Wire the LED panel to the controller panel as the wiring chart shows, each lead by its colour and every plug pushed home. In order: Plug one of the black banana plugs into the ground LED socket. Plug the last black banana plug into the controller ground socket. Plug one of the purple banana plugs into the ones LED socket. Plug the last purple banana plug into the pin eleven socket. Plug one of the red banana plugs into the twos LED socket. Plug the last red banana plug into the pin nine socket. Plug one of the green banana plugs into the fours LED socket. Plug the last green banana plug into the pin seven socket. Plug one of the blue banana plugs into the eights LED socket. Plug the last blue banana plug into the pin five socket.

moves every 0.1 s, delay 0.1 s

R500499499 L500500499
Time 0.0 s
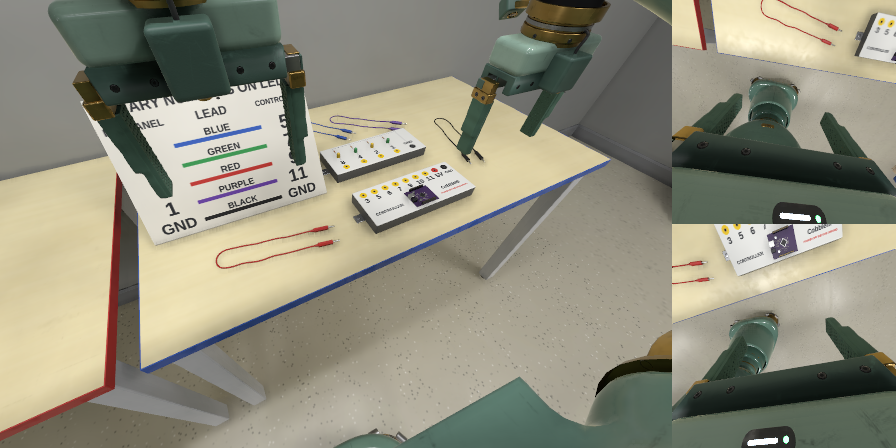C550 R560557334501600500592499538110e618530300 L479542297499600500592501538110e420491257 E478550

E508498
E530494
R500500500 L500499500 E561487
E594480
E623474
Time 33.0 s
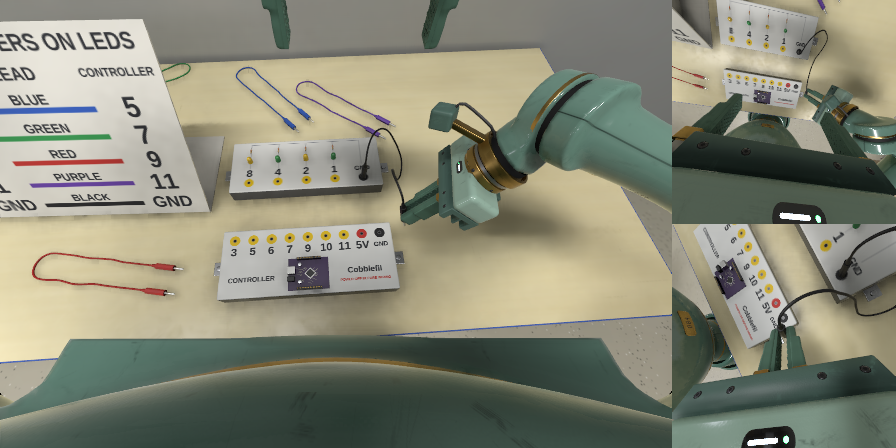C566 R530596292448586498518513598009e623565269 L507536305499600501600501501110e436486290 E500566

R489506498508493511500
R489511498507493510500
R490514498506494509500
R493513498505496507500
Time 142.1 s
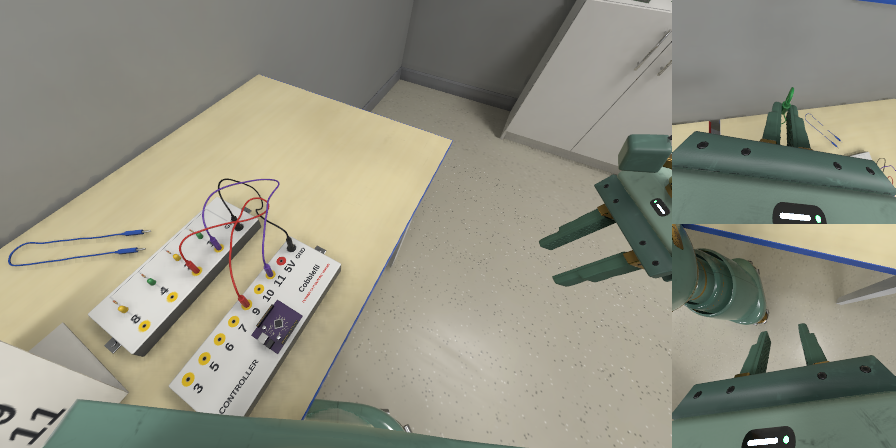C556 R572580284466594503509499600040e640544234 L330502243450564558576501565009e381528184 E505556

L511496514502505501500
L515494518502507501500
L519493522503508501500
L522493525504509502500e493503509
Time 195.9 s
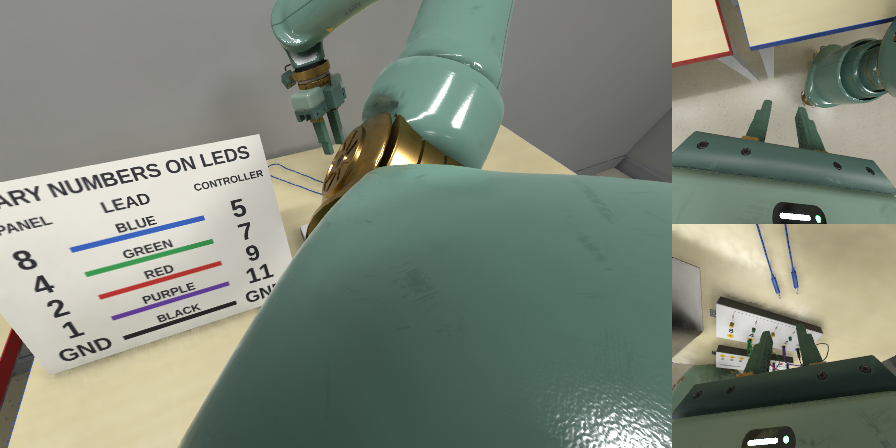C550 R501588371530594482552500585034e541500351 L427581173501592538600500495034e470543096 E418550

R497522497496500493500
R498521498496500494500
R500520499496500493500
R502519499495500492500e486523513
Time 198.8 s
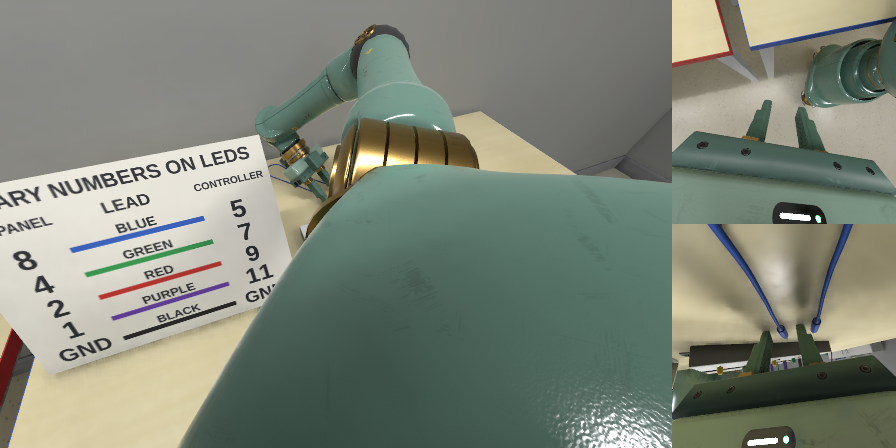C550 R500623370562570465549500587034e520541367 L427582173501592538600500495034e469543096 E418550

hold
R500500500
hold
hold
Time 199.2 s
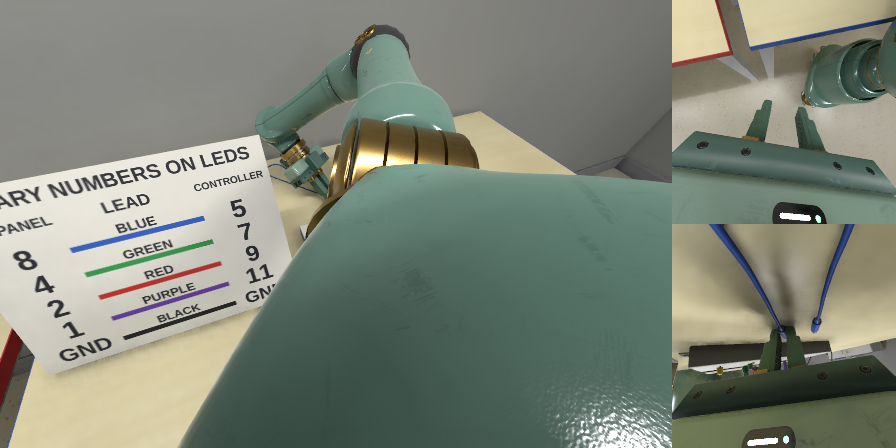C550 R501623370562570465549500587009e520541367 L427582174501592538600500495034e469543096 E418550

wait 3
R500495500502500502500
R500490500503500505500
R500482499505501508500
R499477498506501510500
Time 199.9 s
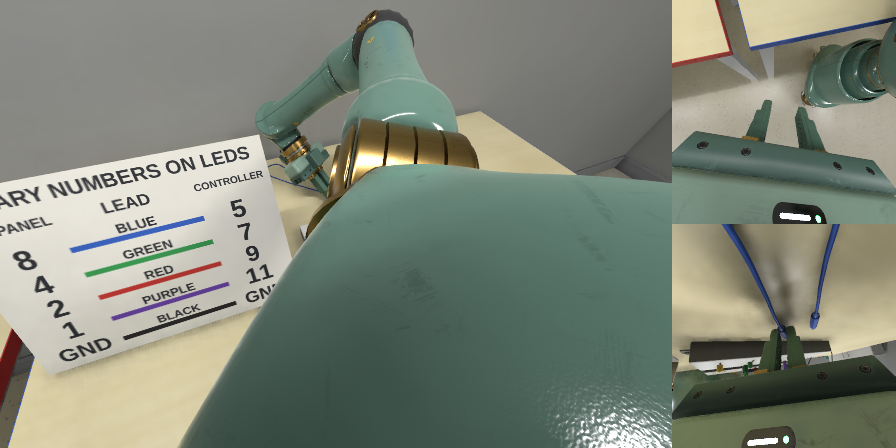C550 R500620370559574468549499587009e521537366 L427582173501592538600500495034e469543096 E418550

R499474498507501512500
R499474497507502514500
R499476496508502515500
R498479495507501515500
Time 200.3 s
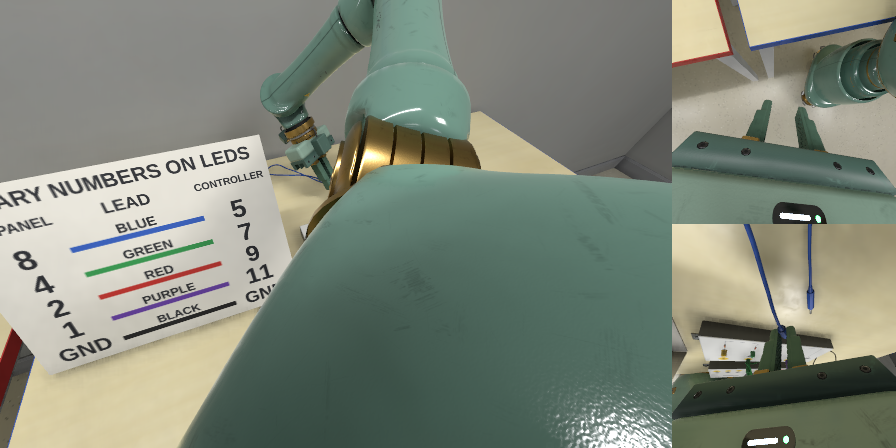C550 R500610369544587475551499586009e525517363 L427582174501592538600500495034e469543096 E418550

R499483492502497513500
R501486490496492510500
R502489489492488508500
R502490488491487507500
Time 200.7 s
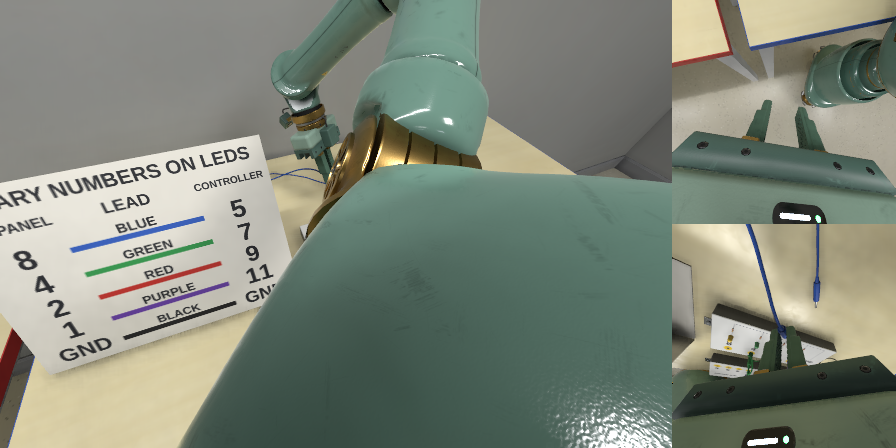C550 R500604365529593478544507590009e534505357 L427582174501592538600500495034e469543096 E418550

R503491488491487507500
R502491488491487507500
R502491487491487507500
R502491487491487508500e515503495
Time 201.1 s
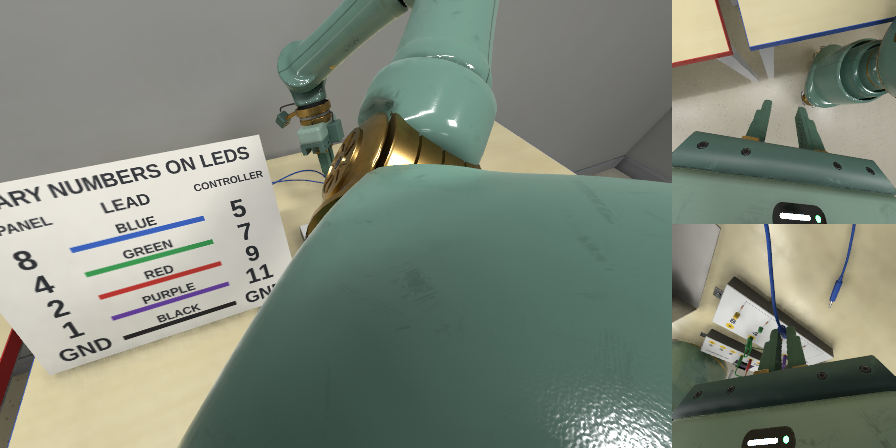C550 R501600360524593472524522594009e539504354 L427582174501592538600500495034e469543096 E418550

R502491488492487508500
R502492489492487509500
R502492488492488509500
R501492488493488509500
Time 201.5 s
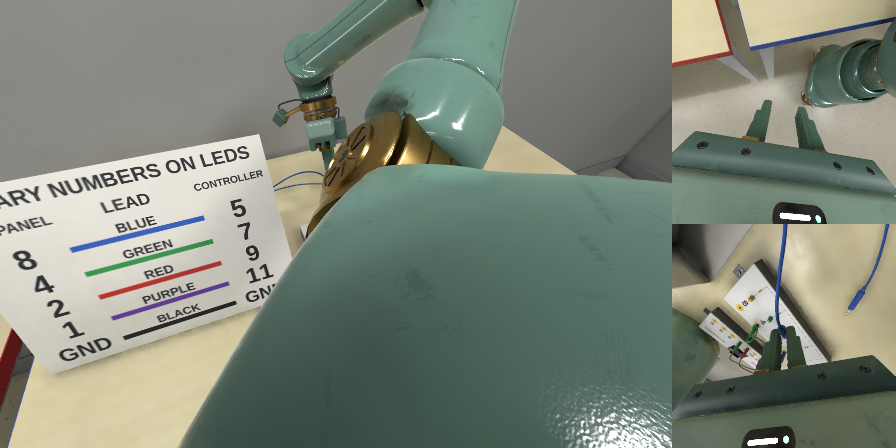C550 R502596355519592465503535593009e545505352 L427581174501592538600500495034e469543096 E418550

R501493488493487509500
R502494489493487509500
R502495489493488510500
R501495488493488510500
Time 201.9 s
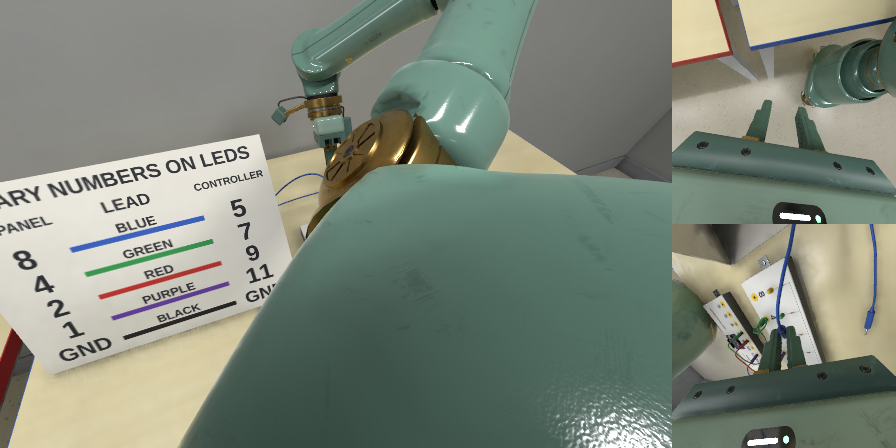C550 R503593350514590459480543588009e551506350 L427582173501592538600500495034e469543096 E418550

R501495488494488511500
R501496488494488511500
R500497487494488511500
R500497487494488511500
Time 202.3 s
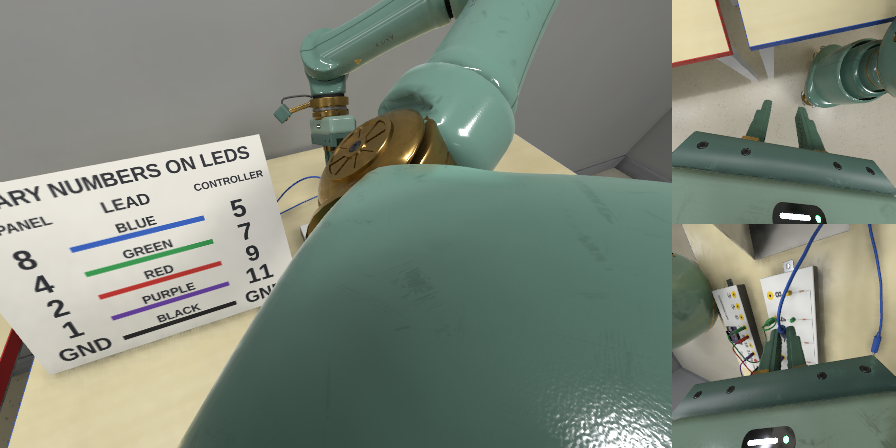C550 R504591345508588452458546578009e556509348 L427582173501592538600500495034e469543096 E418550

R499498488495488511500
R500499488495488511500
R500500488495488512500e512514497
R499501488495489512500
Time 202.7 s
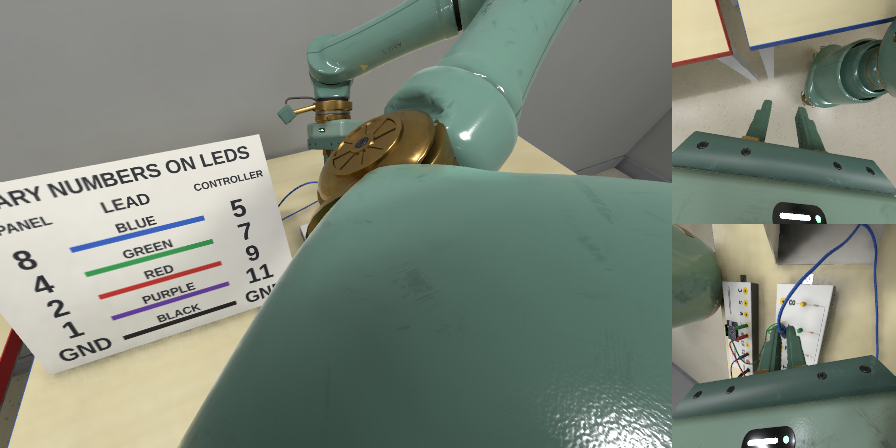C550 R504591340503585447438543566009e560512346 L427582173501592538600500495034e469543096 E418550

R499501488496489512500
R499501488496489513500
R499501488496489513500
R500502488496489513500
